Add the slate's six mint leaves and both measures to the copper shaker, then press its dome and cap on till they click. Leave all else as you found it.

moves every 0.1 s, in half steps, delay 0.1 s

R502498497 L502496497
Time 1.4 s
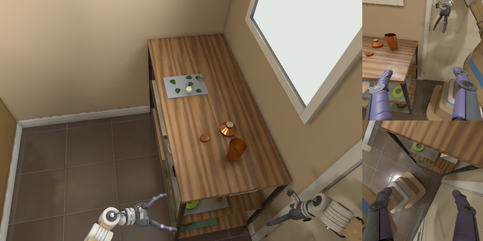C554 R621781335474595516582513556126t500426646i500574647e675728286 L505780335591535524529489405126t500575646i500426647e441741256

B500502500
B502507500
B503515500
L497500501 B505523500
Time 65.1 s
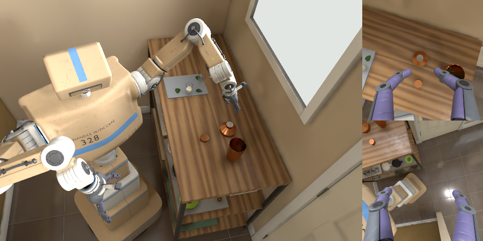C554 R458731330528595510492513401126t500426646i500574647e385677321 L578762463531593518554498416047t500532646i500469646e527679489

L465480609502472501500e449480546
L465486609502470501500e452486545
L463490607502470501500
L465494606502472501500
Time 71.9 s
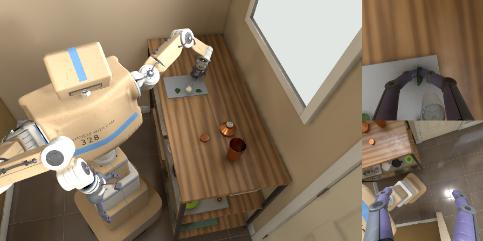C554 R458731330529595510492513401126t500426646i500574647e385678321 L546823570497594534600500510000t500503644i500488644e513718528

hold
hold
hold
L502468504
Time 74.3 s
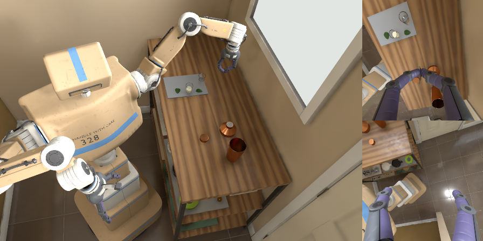C554 R458731330529595510492513401126t500426646i500574647e385678321 L573750507497600501600503495000t500501644i500489645e518675498

L520478392487504498500
L521484387488504500500
L520488389487504501500
L522496390486504500500t500492496i500511496
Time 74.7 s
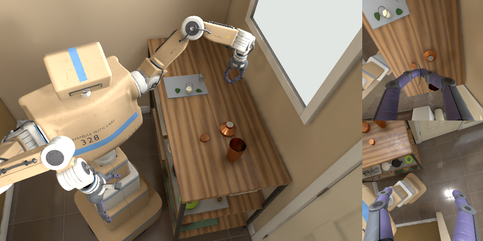C554 R458731330529595510492513401126t500426646i500574647e385678321 L579746484497600494600503492000t500501644i500489645e522674489

L520504392486504500500
L519514391486504500500
L518522392487504498500e538532470
L518532395487504498500e539538473
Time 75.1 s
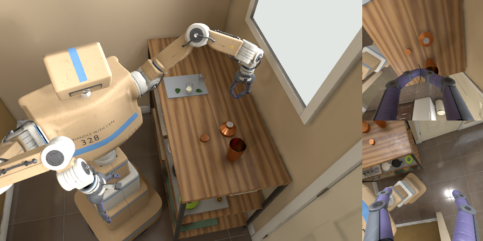C554 R458731330529595510492513401126t500426646i500574647e385678321 L584748461496599485599503489000t500501644i500489645e527676481

L518542399486504500500
L515556407486504500500
L514568416487504498500
L511580428487504498500
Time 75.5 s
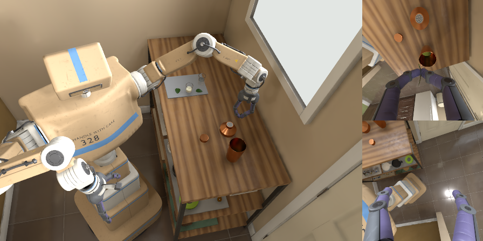C554 R458731330529595510492513401126t500426646i500574647e385678321 L588759440494597478599502485000t500501644i500489645e535684475

L509590442487502498500
L507598457487502498500
L504598472487504498500
L500588486488502500500
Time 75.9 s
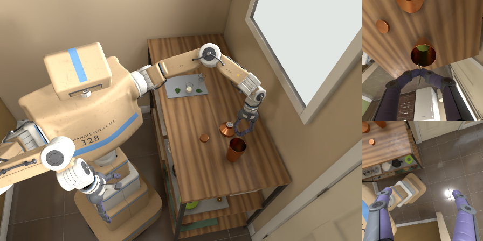C554 R458731330529595510492513401126t500426646i500574647e385678321 L590779429493595471598502483000t500501644i500489645e541695474

L497568493
L497536498495500497500
hold
L497496501498500499500t500494498i500509497
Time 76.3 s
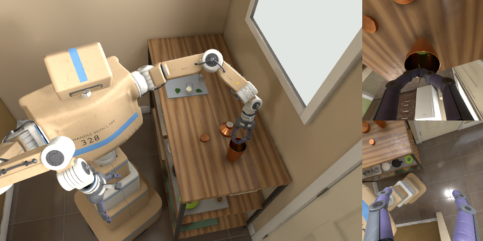C554 R458731330529595510492513401126t500426646i500574647e385678321 L591791427493594467598501482000t500501644i500489645e545704475

Lt500497499i500504499
Lt500498499i500503499
hold
Lt500497499i500504499
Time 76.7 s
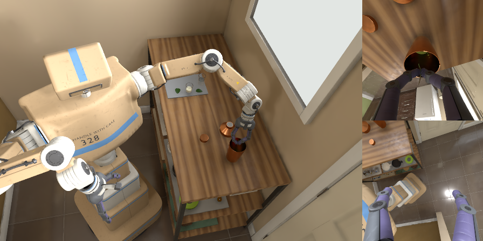C554 R458731330529595510492513401126t500426646i500574647e385678321 L591791427493594466598500482000t500502645i500488645e545704475

hold
Lt500497499i500503499
Lt500499499i500501499
Lt500501500i500499500
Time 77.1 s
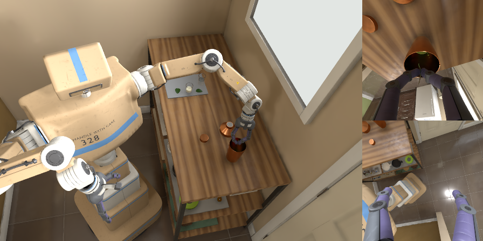C554 R458731330529595510492513401126t500426646i500574647e385678321 L591791427493594466598500482000t500501645i500488646e545704475

Lt500504500i500497500
Lt500506500i500495500
Lt500522500i500483500
Lt500523501i500479501
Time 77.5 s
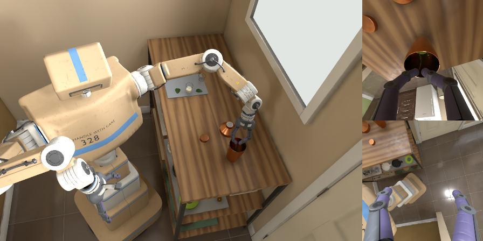C554 R458731330529595510492513401126t500426646i500574647e385678321 L591791427493594466598500482007t500507645i500484646e545704475

Lt500523501i500485501
Li500494500
Li500499500
hold
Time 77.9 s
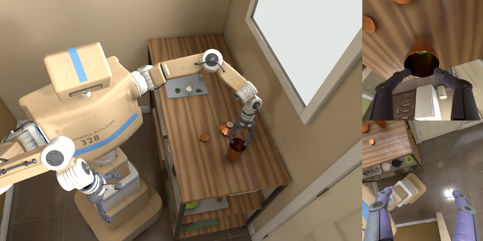C554 R458731330529595510492513401126t500426646i500574647e385678321 L591791427493594466598500482048t500532646i500467647e545704475

hold
L493494503
L482484520503500499500
L468472541507502497500
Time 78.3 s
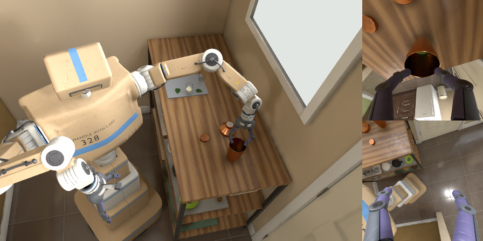C554 R458731330528595510492513401126t500426646i500574647e385678321 L590791427493594467598500482050t500534646i500467647e544704476

L453476565510504495500
L442488582515504495500
L435500589517504496500
L434506591517506496500
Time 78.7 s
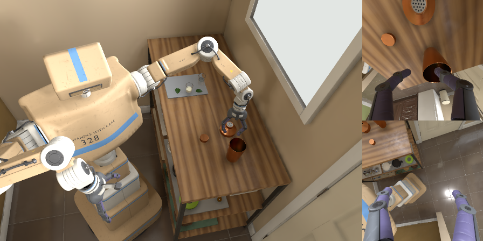C554 R458731330529595510492513401126t500426646i500574647e385678321 L581787442496596474598498479050t500534646i500467647e540700489

L437510590517506496500
L436512592517506496500
L434514591518506498500e462504559
L431518591519506496500e456478545
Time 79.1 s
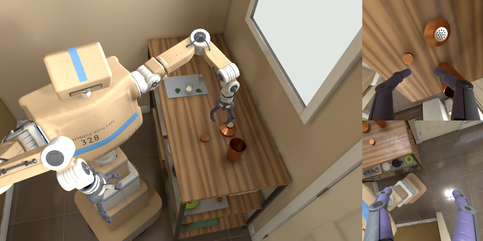C554 R458731330528595510492513401126t500426646i500574647e385678321 L568790460498599484597497475050t500534646i500467647e533704506

L432518594519506496500e451460535
L434518591517506496500
L436520587517504496500
L435522589517504496500
